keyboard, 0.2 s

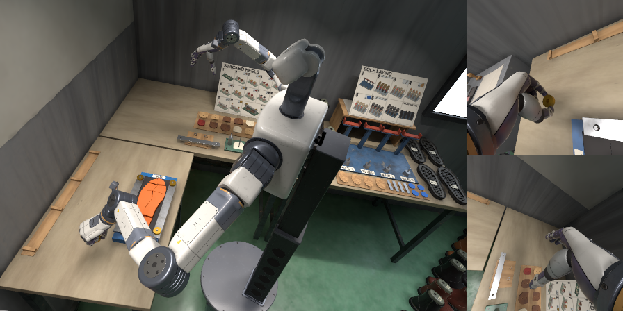R -38 634 1244, 0 100 0, -90 0 44, 96, tips 15 -12 123, 21 106 124, 4 106 125, -13 107 122, -28 104 102. L -335 983 538, 0 100 0, 93 0 36, 14, tips 15 -25 124, 15 -65 126, 7 -44 66, -10 -42 59, -21 -41 53. Camera 1066, 11 68 73, 99 -16 0

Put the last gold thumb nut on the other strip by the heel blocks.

L> d18 f1 w27 x14 thumb 0 -3 -1 index 1 2 -1 middle 0 -1 -1 ring 0 -1 -1 little 0 0 -1
